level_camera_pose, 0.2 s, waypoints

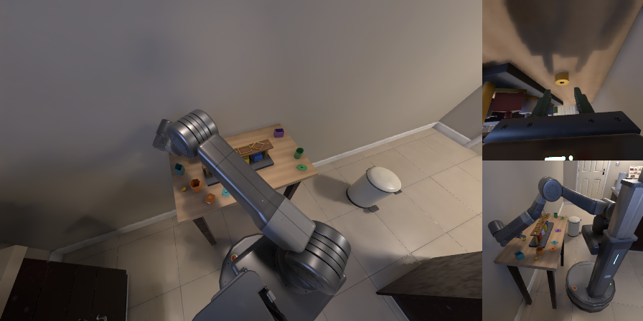R -172 645 574, 69 72 12, -17 0 98, 45. Base. Head 54 52. Camera 1519, 0 79 61, 100 0 0
R457661394569572512483500598045 B500500500 E500500

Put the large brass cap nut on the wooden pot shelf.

R458666394569571512483500598045
